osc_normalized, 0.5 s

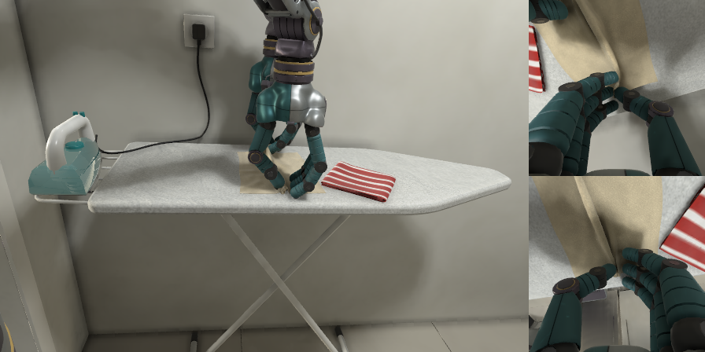R 540 512 905, 3 -1 -100, 99 -16 3, 12, tips 0 -16 226, 37 23 231, 0 24 232, -37 24 232. L 535 721 928, 2 -1 -100, -92 38 -2, 0, tips 0 9 229, 37 -8 233, 0 -18 236, -37 -8 233. Camera 392 -201 1262, 12 89 -43, 99 -10 7

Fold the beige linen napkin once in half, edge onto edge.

[0.000, 0.000, 0.000, 0.000, 0.000, 0.000, 0.79, 0.000, -0.072, 0.042, 0.000, 0.017, 0.021, 0.000, 0.014, 0.014, 0.000, 0.017, 0.012, 0.000, 0.000, 0.000, 0.000, 0.000, 0.000, 1.00, 0.000, 0.000, 0.000, 0.000, 0.000, 0.000, 0.000, 0.000, 0.000, 0.000, 0.000, 0.000]
